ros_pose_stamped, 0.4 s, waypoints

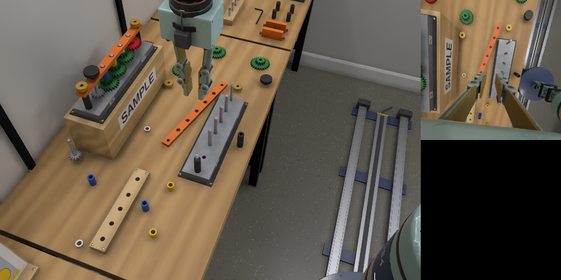R 674 -225 175, 0 -2 -100, -100 0 0, 28. Camera 379 448 878, 22 -58 -78, -94 -35 0
pose: {position: {x: 0.6742, y: -0.2255, z: 0.1751}, orientation: {x: 0.708, y: -0.707, z: 0.005, w: 0.006}}
gripper: {position: 0.0278}

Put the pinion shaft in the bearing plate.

pose: {position: {x: 0.7670, y: -0.1049, z: 0.1816}, orientation: {x: 0.708, y: -0.706, z: 0.001, w: 0.000}}
